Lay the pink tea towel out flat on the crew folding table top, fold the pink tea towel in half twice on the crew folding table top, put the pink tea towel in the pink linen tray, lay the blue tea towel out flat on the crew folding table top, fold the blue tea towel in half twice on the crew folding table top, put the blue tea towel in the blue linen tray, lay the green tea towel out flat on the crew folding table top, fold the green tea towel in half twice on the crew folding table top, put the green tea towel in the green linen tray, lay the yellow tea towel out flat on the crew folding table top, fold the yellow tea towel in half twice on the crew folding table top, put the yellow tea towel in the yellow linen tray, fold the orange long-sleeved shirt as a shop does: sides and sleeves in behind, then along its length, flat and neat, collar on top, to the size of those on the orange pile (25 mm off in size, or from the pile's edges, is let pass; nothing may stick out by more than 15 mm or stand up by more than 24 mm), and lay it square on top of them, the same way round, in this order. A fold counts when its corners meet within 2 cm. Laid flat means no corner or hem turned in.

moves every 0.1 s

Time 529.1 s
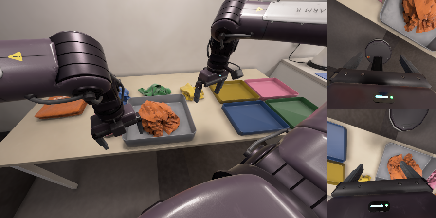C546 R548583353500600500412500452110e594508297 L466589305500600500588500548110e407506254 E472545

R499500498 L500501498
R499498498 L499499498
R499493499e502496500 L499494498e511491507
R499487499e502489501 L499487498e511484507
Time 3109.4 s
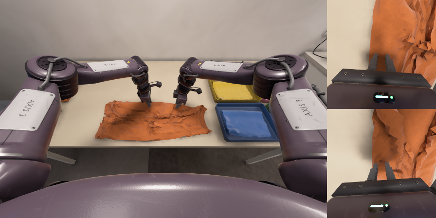C555 R522651365486599499500499400022e574549312 L478651368513599500500500400022e429550312 E500555

R500517498 L499517499
R500518499 L500518499
R500517499 L500517500
R500511499 L500511499
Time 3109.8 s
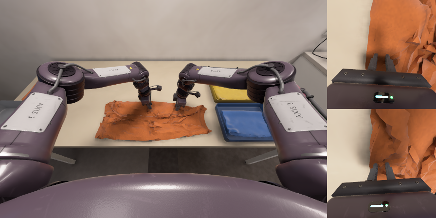C555 R522658366486599500500500400022e572554312 L478657368514599500500500400022e431554313 E500555

R500503499 L499503498
R500493499 L499494498
R500482499 L499482498
R500475499e504482500 L500475498
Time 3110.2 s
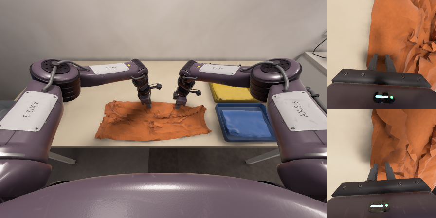C555 R522653365486599500500500400022e573552312 L478652368513599500500500400022e430552312 E500555

R502474498 L502474498
R513484495 L513484498
R526496494 L524496498
R532501495 L532500498
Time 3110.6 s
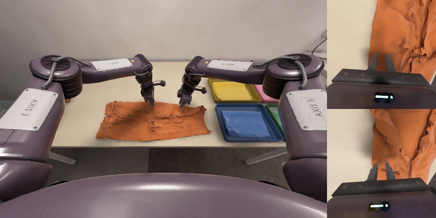C555 R529648364486599500500500400022e579547311 L485647368514599500500500400022e432550313 E500555

R529503496 L530502498
R517508497 L518509498
R505514498 L505515498
R499518498 L498518499
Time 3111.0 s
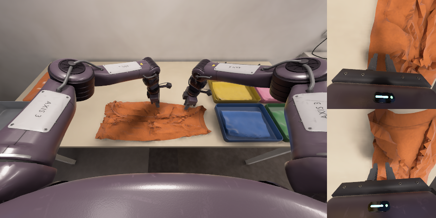C555 R535652363486599500500500400022e584549309 L491652367513599500500500400022e439553314 E500555

R498519499 L498519500
R500518499 L500518500
R501517498 L500517499
R500510499 L500511499
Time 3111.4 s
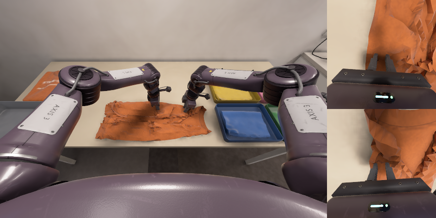C555 R535659363486599500500500400022e582553309 L491658368513599500500500400022e442557313 E500555

R499503499 L500503498
R499493499 L500494499
R499481499e504486498 L500483500
R499474499e505482500 L500475499
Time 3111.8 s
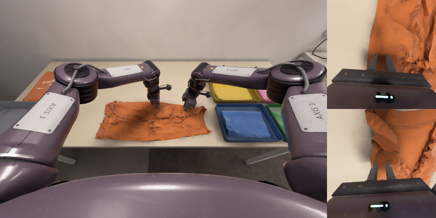C555 R535653363486599500500500400022e583550309 L492653367513599500500500400022e440555313 E500555

R499473497 L499474495
R492483490 L499484487e489486500
R484496483 L499495478
R480502479 L499499474
